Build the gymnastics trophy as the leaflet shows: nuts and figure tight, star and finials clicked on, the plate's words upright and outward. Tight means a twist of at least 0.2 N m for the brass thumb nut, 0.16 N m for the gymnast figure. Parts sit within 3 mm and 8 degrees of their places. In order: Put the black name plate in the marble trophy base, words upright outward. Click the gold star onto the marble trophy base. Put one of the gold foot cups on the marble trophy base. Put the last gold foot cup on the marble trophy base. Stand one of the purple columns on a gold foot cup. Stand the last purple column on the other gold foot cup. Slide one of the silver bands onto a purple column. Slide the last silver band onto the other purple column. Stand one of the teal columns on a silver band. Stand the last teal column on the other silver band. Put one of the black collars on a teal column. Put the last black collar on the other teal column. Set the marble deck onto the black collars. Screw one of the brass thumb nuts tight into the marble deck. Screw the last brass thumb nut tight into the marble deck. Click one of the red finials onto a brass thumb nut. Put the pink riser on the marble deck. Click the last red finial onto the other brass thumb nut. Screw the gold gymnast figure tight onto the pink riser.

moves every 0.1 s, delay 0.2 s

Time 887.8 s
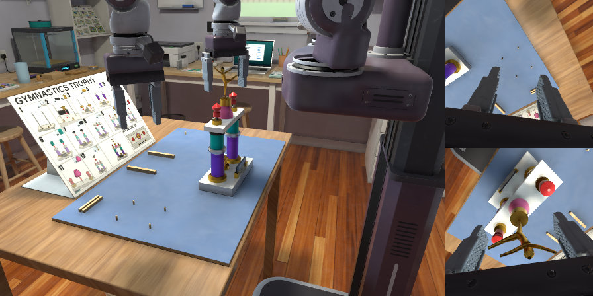C524 R500554464500600500420500441094e538439475 L459557400500600500410500457053e499442399

R502500500500446500500
R502500500500446500500
R501500500500449500500
R501499501500458500500
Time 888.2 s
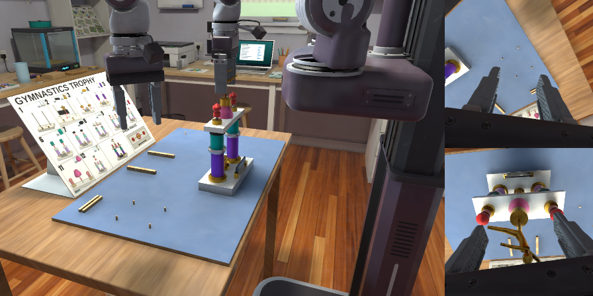C524 R500554465500600500475500403094e538439475 L459557400500600500410500457053e499442399

R501499501500469500500
R502499501500483500500
hold
hold
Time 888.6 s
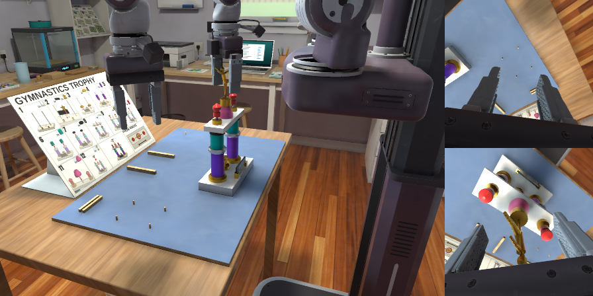C524 R500554465500600500546500411094e538439475 L459557400500600500410500457053e499442399

R501500500500501500460
R501500500500500500460
R501499500500500500460
R501499501500500500460
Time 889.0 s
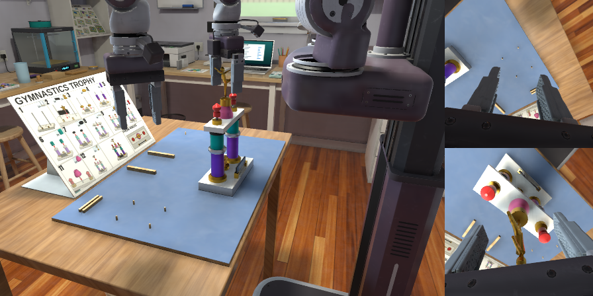C524 R500554465500600500550500413094e538439475 L459557400500600500410500457053e499442399

R501499501500500500460
R502499500500500500460
R502499500500500500484
hold
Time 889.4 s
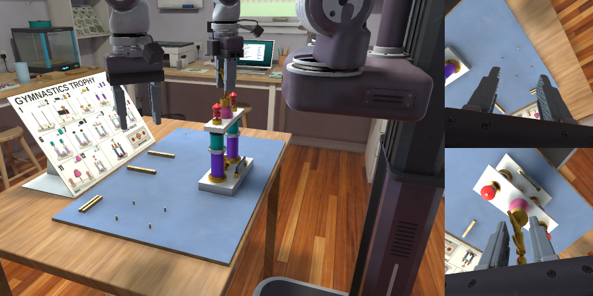C524 R500554465500600500550500414016e537439475 L459557400500600500410500457053e499442399

R502499501500502501500
R501499500500511501500
R502499500500523500500
R502499500500537500500
